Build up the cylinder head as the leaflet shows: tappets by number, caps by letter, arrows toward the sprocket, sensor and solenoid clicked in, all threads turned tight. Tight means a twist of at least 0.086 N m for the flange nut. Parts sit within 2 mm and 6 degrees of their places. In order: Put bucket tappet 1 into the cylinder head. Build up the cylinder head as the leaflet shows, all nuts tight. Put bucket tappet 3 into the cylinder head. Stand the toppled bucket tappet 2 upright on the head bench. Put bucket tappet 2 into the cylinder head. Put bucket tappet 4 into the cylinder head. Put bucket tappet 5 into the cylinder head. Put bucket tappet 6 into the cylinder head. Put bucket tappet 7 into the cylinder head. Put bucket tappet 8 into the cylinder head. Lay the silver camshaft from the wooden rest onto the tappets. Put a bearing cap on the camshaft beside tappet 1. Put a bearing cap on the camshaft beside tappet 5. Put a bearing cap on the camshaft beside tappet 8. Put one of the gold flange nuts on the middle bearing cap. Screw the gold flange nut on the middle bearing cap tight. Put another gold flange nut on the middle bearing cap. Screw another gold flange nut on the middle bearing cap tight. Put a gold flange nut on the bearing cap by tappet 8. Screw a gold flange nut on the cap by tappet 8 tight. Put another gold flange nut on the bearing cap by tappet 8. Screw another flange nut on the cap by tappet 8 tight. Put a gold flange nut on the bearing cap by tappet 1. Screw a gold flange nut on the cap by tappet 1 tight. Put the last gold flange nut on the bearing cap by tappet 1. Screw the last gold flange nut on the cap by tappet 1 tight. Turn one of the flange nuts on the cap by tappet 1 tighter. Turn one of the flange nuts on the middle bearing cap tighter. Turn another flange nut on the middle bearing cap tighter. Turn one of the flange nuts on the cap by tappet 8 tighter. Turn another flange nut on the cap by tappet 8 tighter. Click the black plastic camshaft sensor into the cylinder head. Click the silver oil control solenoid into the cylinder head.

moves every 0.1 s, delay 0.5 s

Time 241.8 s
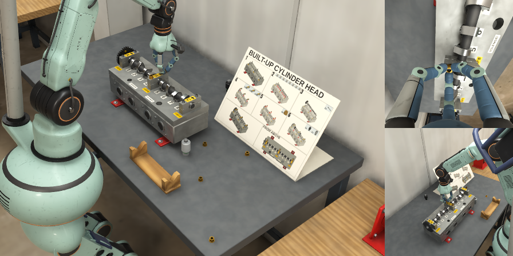C538 R479746648500600500400500493009t500488646i512506646m490506646e432636591

R499500500500555500500
R499500500501555500500
R499500500501556500500
R499500501500555501500
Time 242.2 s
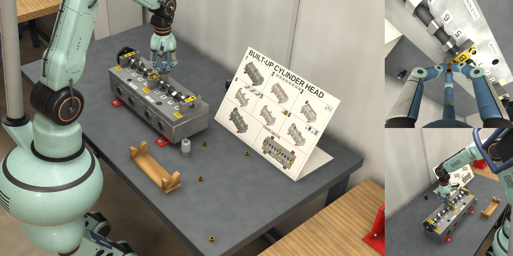C538 R479746648500600500428500570008t500488646i511506646m490505646e432636591

R500500501500556501500
R500500501500555500500
R500500501501555500500
R500500501501555500500
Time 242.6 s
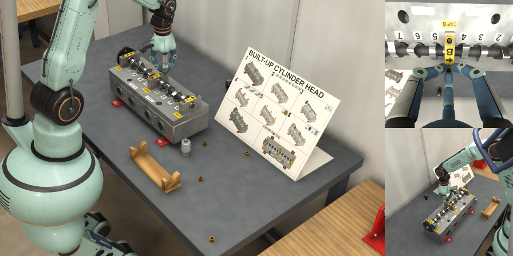C538 R479746647500600500504500600008t500488647i511506646m490505646e432636591

R500500501500555500500
R500500501500555500500
R500500501501555500500
R500500501501556500500i491494495
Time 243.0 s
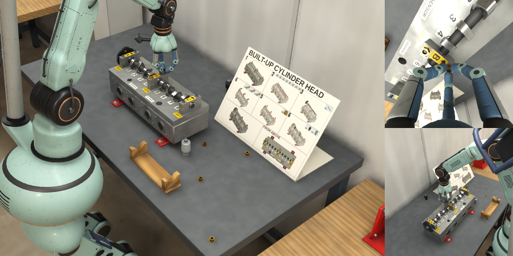C538 R479746647500600499578500563008t500488646i510507646m489505646e432636591

R500500501501555500500
R500500501500555500500
R500500501500555501500
R501500500501554500500t500506497i492495496m509495495
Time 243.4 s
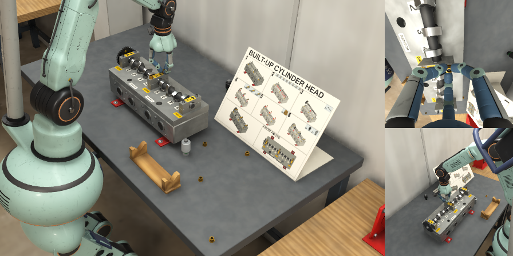C538 R479746647500600499599500484008t500488646i510507646m489506646e432636591

R501500500500555500500t500502499i497498498m503498498
R500500500500549500500t500499500i501501500m499500500
R500500500500509500500t500497500i502502500m497502500
R500500500500466500500t500496500i503502500m497502500
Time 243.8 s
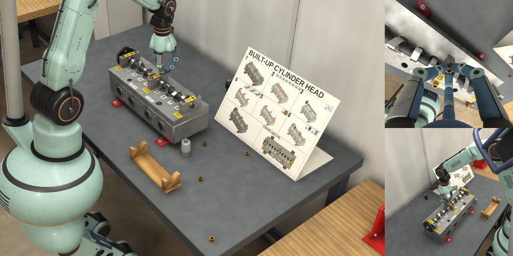C538 R479746648500600500545500410008t500489646i511507646m490506646e432636591

R500500500500448500500
R500500500500446500500i501500500m498501500
R500500500500446500500t500499500
R500500500500444499500t500499500
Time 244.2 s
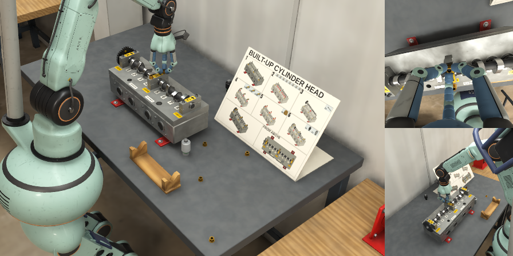C538 R479746648500600500487500401011t500487647i512507647m489507647e432636591

R500500500500444499500
R500500500500445500500i501500500
R500500500499445500500
R500500500499445500500
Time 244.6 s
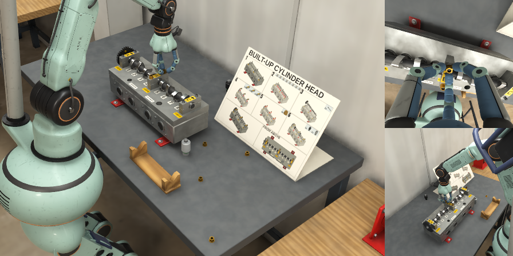C538 R479746648500600500559500419017t500484647i514509647m486508646e432636591

R500500500500446500500
R500500500500444500500
R500500500500444500500
R500500500500445500500
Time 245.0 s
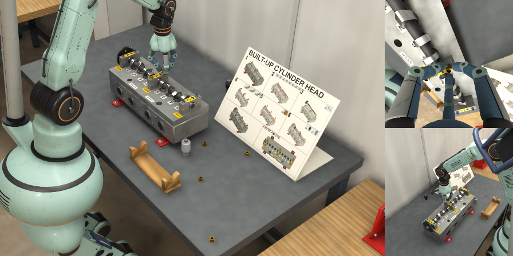C538 R479746648500600500600500491018t500483647i514509647m485509646e432636591

R500500500500445499500
R500500500500446499500
R500500500500445500500
R500500500499446500500
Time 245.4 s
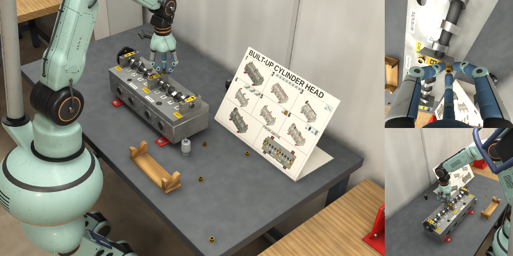C538 R479746648500600500573500569018t500483647i515509647m485509646e432636591

R500500500499444499500
R500500500500445499500
R500500500500445500500
R500500500500445500500
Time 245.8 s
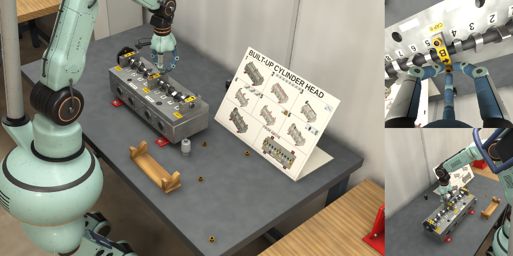C538 R479746648500600500498500600018t500483647i515509647m485509646e432636591

R500500500500444500500
R500500500500444499500t500505500i496497500m504498500
R500500500500445499500
R500500500499449500500t500505500i495497500m504497500
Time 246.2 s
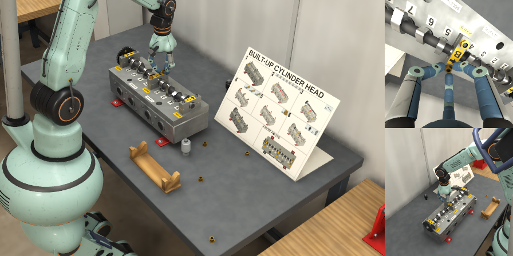C538 R479746648500600500418500557018t500483647i515509647m485509646e432636591

R500500500499468500500t500500499i499500500m504497500
R500500500500489500500m504497500
R500500500t500504498i495497497m504498498
Rt500508497i490494495m507497495
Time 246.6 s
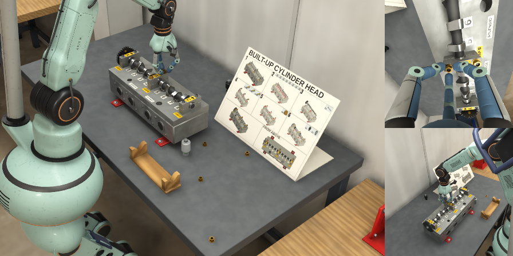C538 R479746648500600500403500476013t500486647i513507647m488507647e432636591

R500500500500504500500m507497495
R500500500500523500500
R500500500500544500500i492494496
R500500500500554500500i491494495m508496496
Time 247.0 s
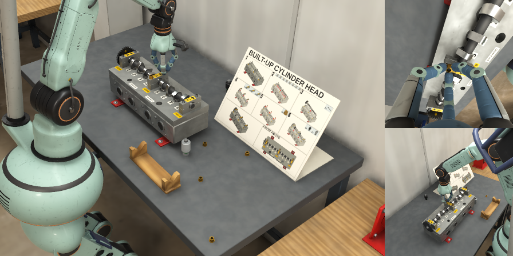C538 R479746648500600500414500450011t500486646i513507647m489506648e432636591

R500500500500556500500t500507497i490494494m508495495
R500500500500555500500t500508496i489493493m509494494
R500500500501556500500t500509496i488493493m510494494
R500500500501556500500
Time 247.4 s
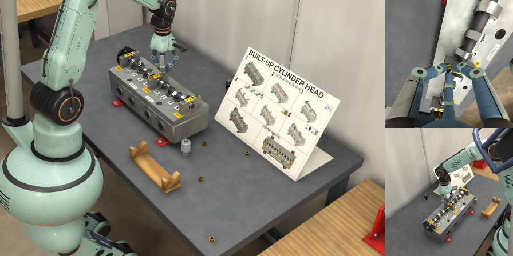C538 R479746648500600500404500472009t500488646i511506647m490506646e432636591

R499500500500555501500i488494494m509494495
R499500500500554501500
R500500500500556501500
R499500500500556500500
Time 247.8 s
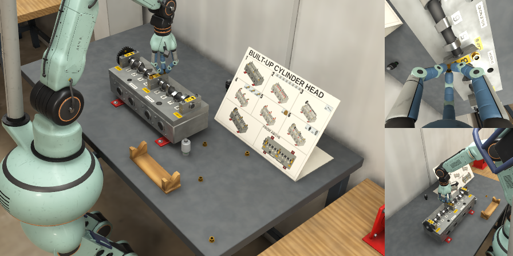C538 R479746648500600500416501554008t500488646i511505646m490506646e432636591

R499500500500555500500
R500500501501556500500
R500500501501556500500
R499500501500556500500
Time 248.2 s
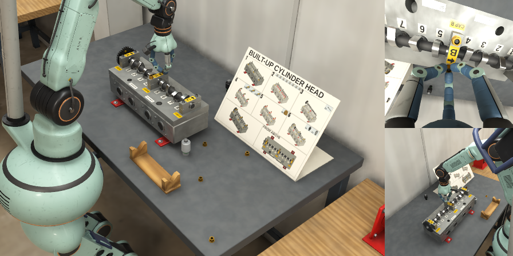C538 R479746647500600500484500599008t500488646i511506647m490506646e433636591

R500500501500556501500
R500500501501556501500i490493494m511494493
R500500501501556500500
R500500501500556500500
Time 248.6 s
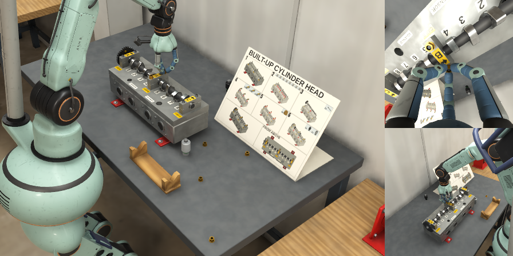C538 R479746647500600500563500578008t500488646i510506646m490506646e432636591

R500500501500556500500
R500500501500556500500
R500500501501554500500
R500500501501555500500
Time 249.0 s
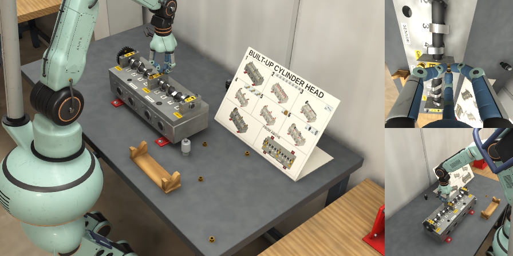C538 R479746647500600500600500494008t500488646i510506647m490506646e433636591

R500500501500552500500
R500500501500533500500
R500500500500512500500i487496493m508490494
hold
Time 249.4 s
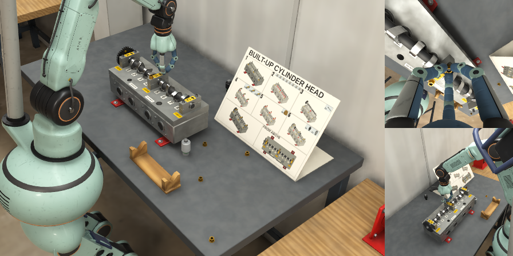C538 R479747647500600500569500428008t500488646i511506647m490506646e432636591

hold
Rt500506497i489498495m506493496
Rt500502499i496499499m502497499
Rt500499500i501500500m499501500
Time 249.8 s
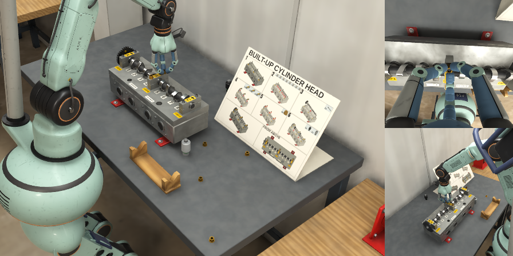C538 R479747648500600500516500401009t500488646i512504647m491509646e432636591

Rt500497500i503501500m497502500
Rt500496500i503502500m497502500
hold
Rm498500500
Ri501502500m498499500
R501498500t500497500i502503500m496500500
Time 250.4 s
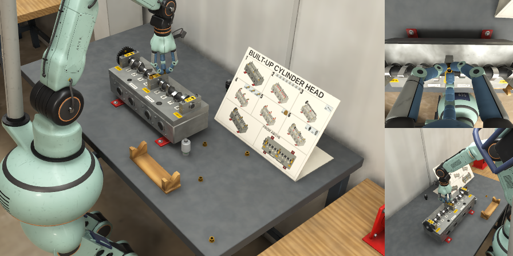C538 R479746647500600500516500401011t500487647i514504647m490509646e432636591

R504490498
R510482495500498500500i501503500m496500501
R526487485500488500500
R543498475500476500500
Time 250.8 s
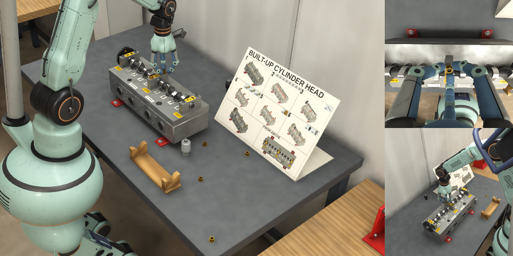C538 R479747647500600500516500401017t500483647i516506647m487510646e432636591

R551506469499467500500
R552509466499460499500
R549511465500456499500
R546513465500455499500
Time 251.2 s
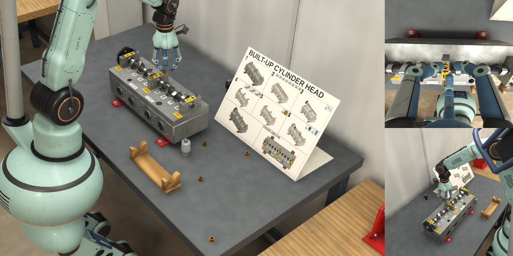C538 R485741644500600500524500403023t500481647i517510647m483510647e433635589

R544515466500455499500
R542516466499455499500
R540518463499454499500
R539519462500455499500
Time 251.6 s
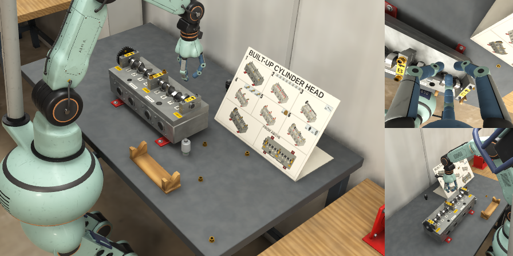C538 R506745630499600500572501431023t500481647i517510647m483510647e443640588

R539523460500456499500
R538526459499459499500
R537530458499463499500
R533533461500469499500
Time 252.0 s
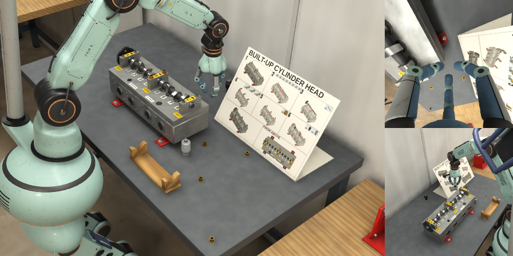C538 R525752615499600500600501492024t500480647i517510647m483510647e455646586

R528538465500478499500
R522541471499488499500
R514536482
R506527492500499499500
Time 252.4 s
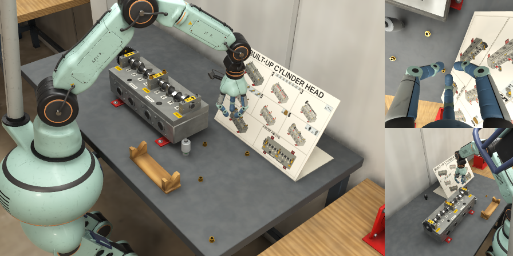C538 R544765595499600500582501557024t500480647i517510647m483510647e469656581

R502514498
hold
hold
hold
